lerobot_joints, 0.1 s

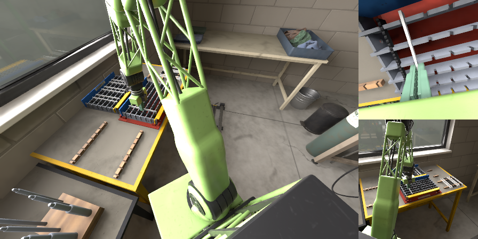R joints -10 27 130 0 24 -37, 630 98 40, 0 0 -100, 73 -69 0, 3. Torso joints 559. Base. Camera 9 159 627, 58 -30 -76, -46 -89 0
{"j1.pos": -9.8, "j2.pos": 26.8, "j3.pos": 129.7, "j4.pos": -0.1, "j5.pos": 23.7, "j6.pos": -36.9, "grip.pos": 3, "t1.pos": 559.4, "forward.pos": 0.0, "left.pos": 0.0, "turn_left.pos": 0.0}

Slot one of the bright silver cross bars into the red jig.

{"j1.pos": -9.8, "j2.pos": 27.0, "j3.pos": 129.8, "j4.pos": -0.1, "j5.pos": 23.3, "j6.pos": -36.8, "grip.pos": 0, "t1.pos": 559.4, "forward.pos": 0.1, "left.pos": -0.1, "turn_left.pos": 0.0}
